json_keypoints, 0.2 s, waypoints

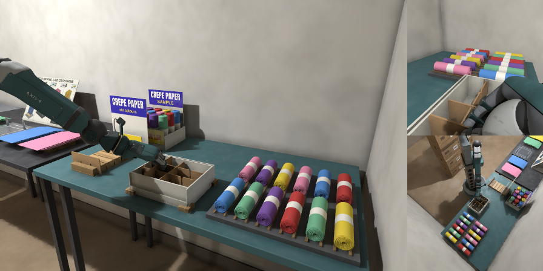R -103 -678 59, 32 -56 -76, -81 -57 8, 0, tips 15 41 124, 21 53 125, 5 53 124. Base. Camera -875 -431 432, 83 -45 -32, -47 -88 0
{"arm": {"points": [-141.7, -610.1, 150.5, -95.3, -671.8, 58.1, -111.6, -683.3, 59.7], "thumb": [14.9, 40.6, 124.0], "index": [20.8, 53.2, 124.9], "middle": [4.8, 52.5, 124.4]}, "base": [0.0, 0.0, 0.000]}

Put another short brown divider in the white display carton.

{"arm": {"points": [-141.9, -610.1, 145.3, -95.3, -671.8, 52.9, -111.6, -683.3, 54.6], "thumb": [16.0, 58.8, 116.8], "index": [20.0, 42.4, 120.3], "middle": [4.7, 44.1, 119.9]}, "base": [-0.1, 0.0, -0.001]}
